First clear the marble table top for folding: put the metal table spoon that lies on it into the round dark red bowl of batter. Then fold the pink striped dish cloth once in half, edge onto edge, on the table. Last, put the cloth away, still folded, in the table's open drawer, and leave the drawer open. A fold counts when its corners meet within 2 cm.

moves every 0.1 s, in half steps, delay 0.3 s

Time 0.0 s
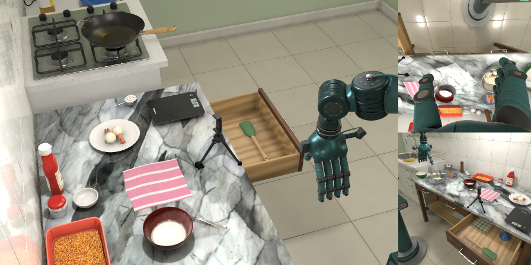C541 R571747487500600500530500405126t500424645i535574647m512574647r488574647l465574647

hold
Ri500503499l500503499
Ri500511495l500511495
Ri500517491l500517491
Ri500521487l500521487
Ri500517489l500517489
Ri500512492l500512492
Ri500508494l500508494
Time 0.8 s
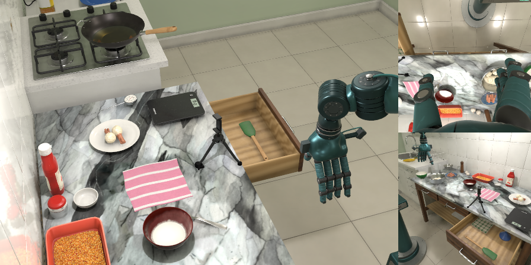C541 R571747487500600500530500405126t500424645i535586641m512574647r488574647l465586641

hold
hold
R494504501500510500500t500504500m500496500r500496500
R483512506500524500500t500507500m500493500r500493500
R468524513500546500500t500510500m500490500r500490500
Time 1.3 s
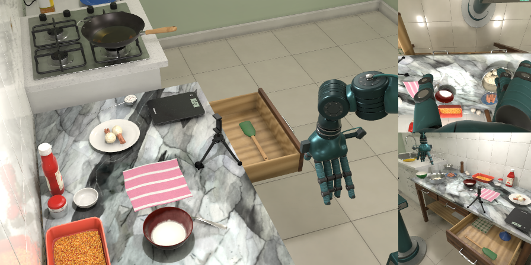C541 R571747487500600500530500405126t500424644i535602630m512574647r488574647l465602630

R452534517500568500500t500511500m500490500r500490500
R442542521500582500500t500510499m500490499r500490499
R436546522500590500500t500508499m500490499r500490499
R435546523501592502500t500506500m500489500r500489500
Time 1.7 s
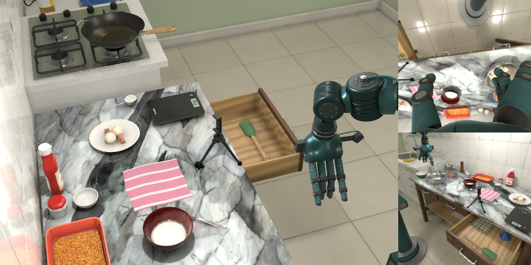C541 R567750488500600500508500400115t500432645i535603629m512565647r488565647l465603629

R436546522501592502500t500506499m500489500r500489500
R437546524499594503500t500507500m500488498r500488498
R436548525499594503500t500508500m500488493r500488493
R437546524501592502500t500509500m500489489r500489489
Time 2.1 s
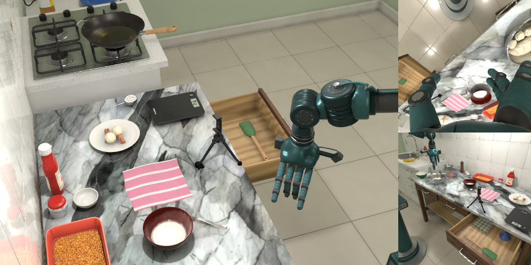C541 R554759493500600500448500415094t500440645i535603629m512552647r488552647l465603629

R435548521500592500500t500510499m500490486r500490486
R434546522499594503500t500511496m500490490r500490490
R435548523499594503500t500511492m500490495r500490495
R435546523501594502500t500510490m500491499r500491499
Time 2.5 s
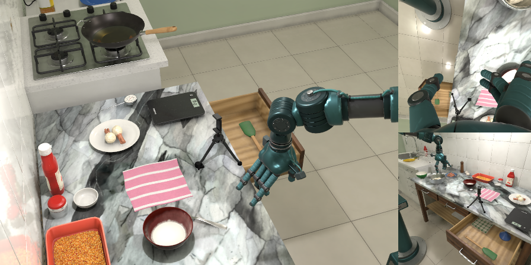C541 R541769498500600500406500465071t500447645i535603629m512536638r488536638l465603629

R436546522500592500500t500510488m500496500r500496500
R436546522499592503500t500509489m500497500r500497500
R436548525499594503500t500510493
R436546525499594503500t500508497
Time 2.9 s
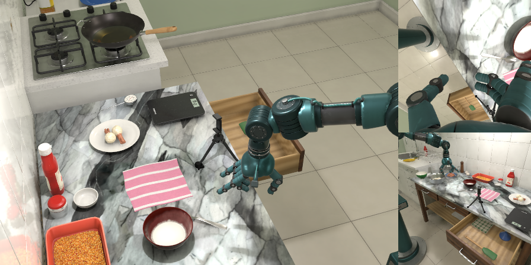C541 R529778502500600500403500523049t500459639i535603629m512526631r488526631l465603629

R436546522499592503500t500500502
R436546522499592503500t500505501
R436550522500592500500t500504500
R439556523500588500500
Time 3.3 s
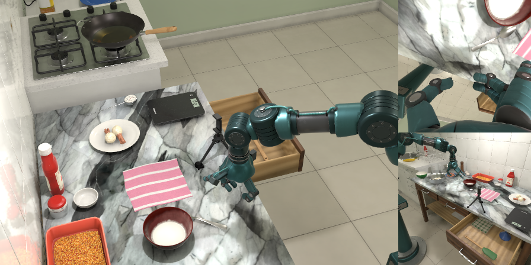C541 R514788507499600500444500583034t500471628i535603629m512523631r488523631l465603629

R446564519500578500500
R457570514499562503500
R470574509498542501500
R483568506500524500500
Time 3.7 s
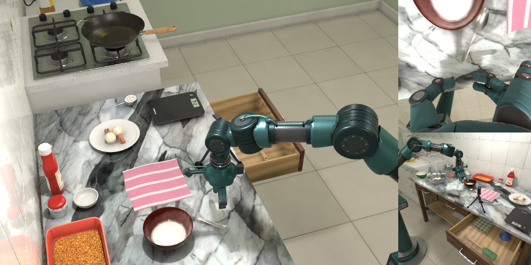C541 R503797511500600500496500600032t500473629i535603629m512523631r488523631l465603629

R490566503500512500500
R496554500500506500500
R500548500
R500530500
